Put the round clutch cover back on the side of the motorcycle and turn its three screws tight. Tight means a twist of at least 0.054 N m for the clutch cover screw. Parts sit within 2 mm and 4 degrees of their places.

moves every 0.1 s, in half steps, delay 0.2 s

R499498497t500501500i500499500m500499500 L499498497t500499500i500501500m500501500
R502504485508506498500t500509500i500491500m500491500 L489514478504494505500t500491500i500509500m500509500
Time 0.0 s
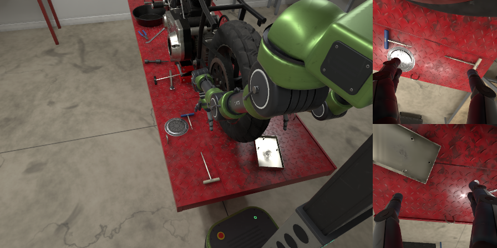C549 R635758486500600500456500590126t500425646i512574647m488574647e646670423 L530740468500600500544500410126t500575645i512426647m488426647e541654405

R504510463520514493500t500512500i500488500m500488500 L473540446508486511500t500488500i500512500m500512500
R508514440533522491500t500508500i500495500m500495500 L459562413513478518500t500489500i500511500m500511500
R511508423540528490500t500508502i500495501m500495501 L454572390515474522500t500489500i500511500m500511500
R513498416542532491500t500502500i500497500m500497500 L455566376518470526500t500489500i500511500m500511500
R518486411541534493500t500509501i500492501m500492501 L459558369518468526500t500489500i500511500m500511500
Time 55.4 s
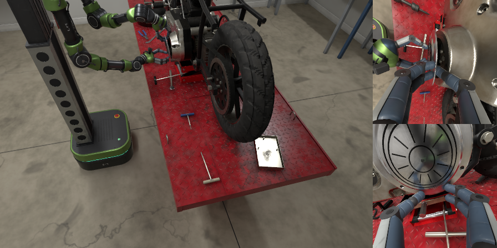C549 R472740609596508525523522405039t500472645i512527646m488528646e362695537 L473706606527594522592469522000t500507645i512493645m488492645e368686625

Rt500499501
hold
Rt500499502
Ri500502502
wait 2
Rt500498501
L499498502t500484491i500511495m500513494
Ri500503502 L497498501t500497499i500502499m500502499
L497496501t500501500i500499500m500499500
L498492499t500502500i500497500m500498500
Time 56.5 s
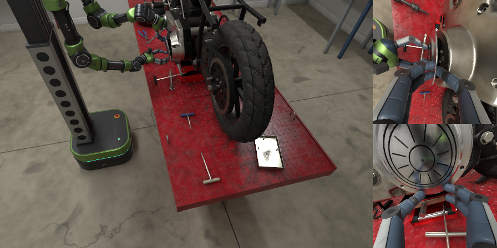C549 R472740609596508526523522405039t500472646i512527646m488528646e362695537 L473706606527594522592469522000t500508645i512493645m488492645e368686625

Ri500504501 L498488499t500502499i500497500m500497500
L499486497m500498500
Rt500497500 L499486497i500499500m500499500
L501486498t500498499
Ri500505501 L501486498t500497499
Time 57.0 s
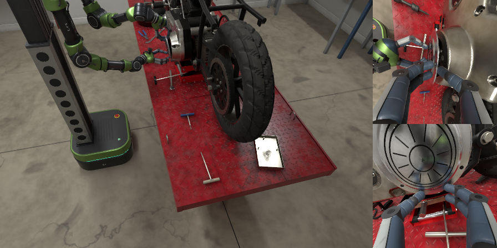C549 R472740609596508526523522405039t500472646i512527647m488528646e362695537 L472704605527594522592468522007t500513645i512489645m488489646e368686625

L500486500
L500484500t500497499
L498484499t500500499i500499500m500499500
Ri500505502 L496482495t500503501i500498501m500499501
L486474492m500498501
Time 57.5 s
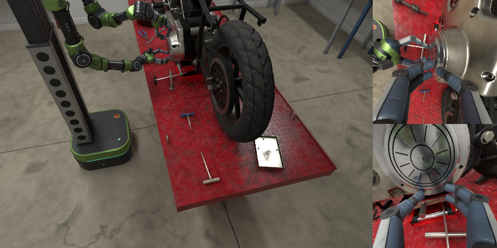C549 R473741609596509525523522405039t500471645i512527646m488528646e362695537 L472701605527594522592468522004t500511644i512489645m488489646e369685624

Rt500498501 L476466489i500498501
R511496504 L468460487
Ri500506502 L470464488t500501500
L477474492
Rt500498502 L489486496499500502500
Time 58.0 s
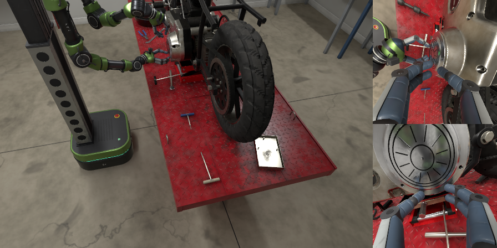C549 R473741609596509525523522405039t500471645i512527646m488528646e362695537 L469696603527594522592468522009t500514645i512487646m488487646e369685623

hold
hold
Rt500497501
R512496502500502500500
hold
Ri500506501
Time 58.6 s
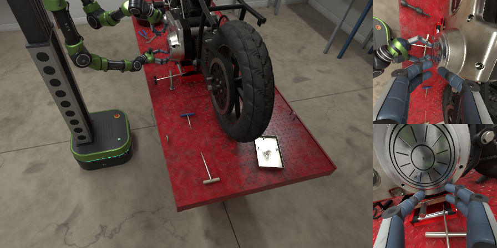C549 R473741609596508525523522405039t500472646i512528647m488528646e362695537 L467693602526594522592469522010t500514645i512487646m488487646e368685622

Rt500497500
hold
Ri500505501
hold
R511496504 L501500503
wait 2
R512496502
R513496501
hold
R514496499
Rt500498501
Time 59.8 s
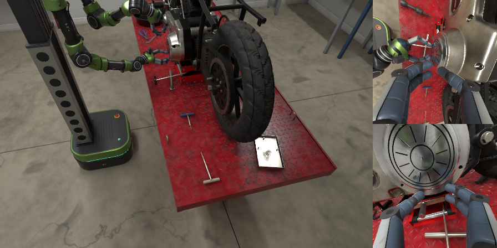C549 R473741609596508525523521405040t500471645i512528646m488528646e362695537 L467693602526594522592469522010t500514645i512487646m488487646e369685622

hold
Rt500499501
hold
Rt500500501
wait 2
R507496499t500501501
R497494496i500505502
R476484494
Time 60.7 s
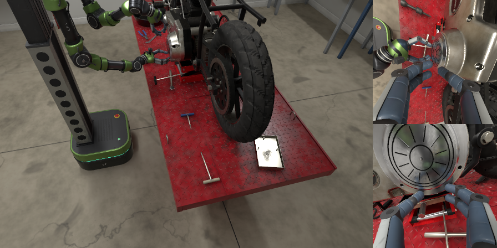C549 R473741609596508526523521405041t500470646i512528646m488528646e362695537 L467693602526594522592469522010t500514645i512487646m488487646e368685622

R453470490 L500500500
R432460487t500501499i500501500
R421454486i500497499
R419452485i500496498
R426454488i500496499
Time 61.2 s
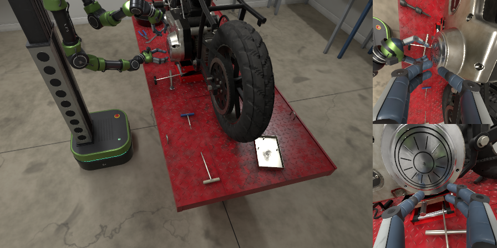C549 R468738607596509525522522405042t500471646i512532648m488528646e356695533 L468694602526594522592469522010t500514645i512487646m488487646e369685622

R447466493
R470480497
hold
hold
hold
